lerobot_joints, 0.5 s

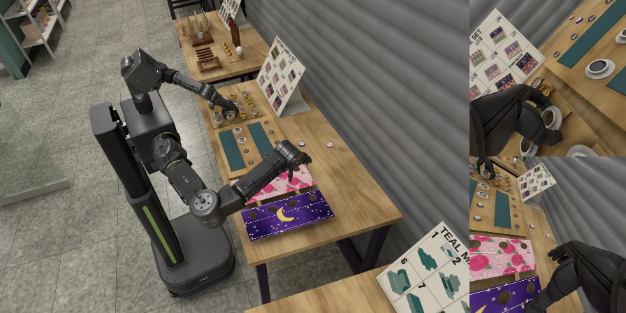R joints 114 88 -103 99 107 -67 -24, 469 -421 197, 0 0 -100, 82 57 0, 81, tips 13 -10 103, 18 89 104, 3 89 105, -11 90 102, -24 88 86. L joints 73 72 -95 123 42 -48 55, 470 250 9, 2 0 -100, -97 25 -2, 42, tips 13 -12 105, 20 -66 105, 5 -66 105, -8 -33 54, -18 -33 49. Torso joints 681. Base. Camera 46 -1091 1065, 21 69 -70, 91 -40 -13
{"right_j1.pos": 114.4, "right_j2.pos": 87.9, "right_j3.pos": -102.9, "right_j4.pos": 99.5, "right_j5.pos": 107.4, "right_j6.pos": -67.0, "right_j7.pos": -24.2, "right_grip.pos": 100, "right_thumb_x.pos": 12.6, "right_thumb_y.pos": -10.3, "right_thumb_z.pos": 103.3, "right_index_x.pos": 17.7, "right_index_y.pos": 89.0, "right_index_z.pos": 104.3, "right_middle_x.pos": 3.3, "right_middle_y.pos": 89.5, "right_middle_z.pos": 105.3, "right_ring_x.pos": -10.5, "right_ring_y.pos": 89.9, "right_ring_z.pos": 102.2, "right_little_x.pos": -23.7, "right_little_y.pos": 87.8, "right_little_z.pos": 85.8, "left_j1.pos": 72.7, "left_j2.pos": 72.4, "left_j3.pos": -95.1, "left_j4.pos": 123.1, "left_j5.pos": 42.0, "left_j6.pos": -48.2, "left_j7.pos": 54.7, "left_grip.pos": 52, "left_thumb_x.pos": 12.7, "left_thumb_y.pos": -11.5, "left_thumb_z.pos": 104.9, "left_index_x.pos": 19.7, "left_index_y.pos": -65.9, "left_index_z.pos": 105.2, "left_middle_x.pos": 5.2, "left_middle_y.pos": -66.0, "left_middle_z.pos": 105.1, "left_ring_x.pos": -7.9, "left_ring_y.pos": -33.5, "left_ring_z.pos": 54.0, "left_little_x.pos": -17.9, "left_little_y.pos": -33.0, "left_little_z.pos": 48.8, "t1.pos": 681.2, "forward.pos": 0.0, "left.pos": 0.0, "turn_left.pos": 0.0}

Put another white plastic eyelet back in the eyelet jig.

{"right_j1.pos": 114.4, "right_j2.pos": 87.8, "right_j3.pos": -102.9, "right_j4.pos": 99.5, "right_j5.pos": 107.4, "right_j6.pos": -67.0, "right_j7.pos": -24.2, "right_grip.pos": 100, "right_thumb_x.pos": 12.5, "right_thumb_y.pos": -10.3, "right_thumb_z.pos": 103.3, "right_index_x.pos": 17.8, "right_index_y.pos": 89.0, "right_index_z.pos": 104.3, "right_middle_x.pos": 3.3, "right_middle_y.pos": 89.5, "right_middle_z.pos": 105.3, "right_ring_x.pos": -10.6, "right_ring_y.pos": 89.9, "right_ring_z.pos": 102.2, "right_little_x.pos": -23.7, "right_little_y.pos": 87.8, "right_little_z.pos": 85.8, "left_j1.pos": 74.3, "left_j2.pos": 73.2, "left_j3.pos": -94.1, "left_j4.pos": 124.2, "left_j5.pos": 44.8, "left_j6.pos": -49.6, "left_j7.pos": 53.0, "left_grip.pos": 46, "left_thumb_x.pos": 12.7, "left_thumb_y.pos": -14.5, "left_thumb_z.pos": 104.9, "left_index_x.pos": 19.7, "left_index_y.pos": -65.1, "left_index_z.pos": 105.6, "left_middle_x.pos": 5.2, "left_middle_y.pos": -64.1, "left_middle_z.pos": 105.4, "left_ring_x.pos": -8.9, "left_ring_y.pos": -34.5, "left_ring_z.pos": 53.0, "left_little_x.pos": -17.7, "left_little_y.pos": -32.9, "left_little_z.pos": 48.3, "t1.pos": 681.2, "forward.pos": 0.0, "left.pos": 0.0, "turn_left.pos": 0.0}
